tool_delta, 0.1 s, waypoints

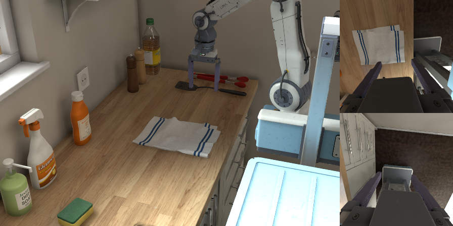R 594 741 1498, 0 100 0, 94 0 -34, 80. L 107 705 1420, 0 100 0, 94 0 -34, 80. Camera 1850, -1 50 87, 100 2 0

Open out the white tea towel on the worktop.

L500500500500500500491
